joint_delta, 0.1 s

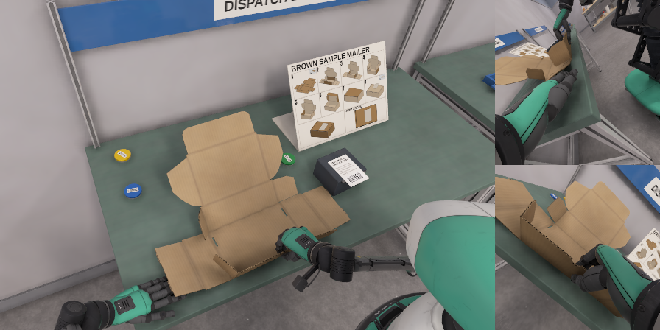R joints 17 32 -57 128 -15 -80 61, 389 -41 917, 25 2 -97, 97 5 25, 0, tips 15 41 124, 20 53 125, 4 52 124, -12 50 121, -27 50 109. L joints 43 53 -54 57 124 -80 -108, 446 324 847, -1 -27 -96, 2 96 -27, 29, tips 55 -104 74, 27 -144 96, 4 -153 102, -18 -145 98, -39 -121 88. Torso joints 339. Base. Camera 53 371 1834, 53 -41 -74, -55 -83 7

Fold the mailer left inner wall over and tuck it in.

R499500499492502505501500t500531484i499476487m500495498r500498499l500500500 L502498499497499499500501t500500500i501500500m500500500r500500499l500498497 B500500500
